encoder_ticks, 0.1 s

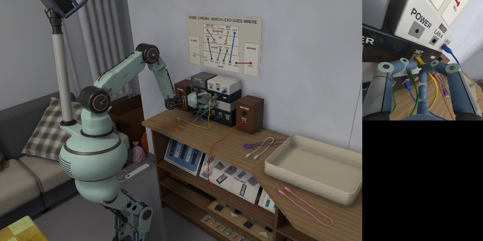R joints 4 53 105 37 -77 78, 633 -196 181, 76 -65 -2, -64 -76 7, 9, tips 0 -21 139, 8 3 136, -7 5 136. Torso joints 277. Base. Camera -703 -1300 923, 62 64 -45, 69 -72 -7
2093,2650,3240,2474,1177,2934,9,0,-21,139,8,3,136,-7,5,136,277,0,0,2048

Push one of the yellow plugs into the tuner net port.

2091,2657,3220,2475,1187,2925,0,0,-21,139,-3,0,130,3,0,129,277,0,0,2048
